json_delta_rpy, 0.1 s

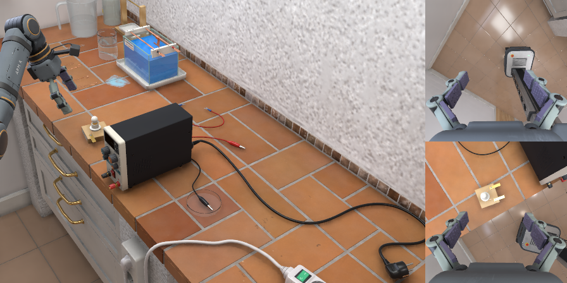R 651 -245 140, 11 -40 -91, -97 -24 -1, 106. L 402 338 267, 0 0 -100, 0 -100 0, 106. Camera -479 -742 908, 80 7 -60, 13 -99 5

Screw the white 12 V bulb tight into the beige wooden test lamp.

{"right": {"position": {"x": -1.6, "y": 1.0, "z": 1.9}}}
